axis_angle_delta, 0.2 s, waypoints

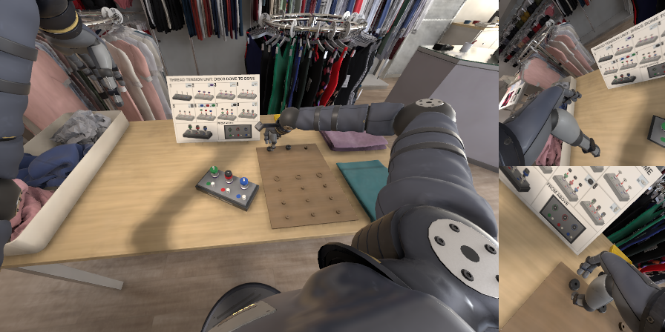R 589 -397 48, 0 0 -100, 97 -24 0, 36, tips 15 21 124, 24 72 125, 7 73 125, -10 40 66, -21 39 59. L 609 47 378, 0 0 -100, -100 0 0, 96, tips 15 12 123, 21 -106 124, 4 -106 125, -13 -107 122, -28 -104 102. Base. Camera 120 -38 545, 59 -32 -74, -47 -88 0

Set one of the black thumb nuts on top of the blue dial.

right position: -0.1 0.0 -0.4; gripper: 3.0; thumb: 0.1 0.6 0.0; index: 0.0 -0.3 0.0; middle: 0.0 -0.2 0.0; ring: 0.0 0.0 0.0; little: 0.0 0.0 -0.1
left position: 0.0 0.0 0.0
base: 0.0 0.0 0.0
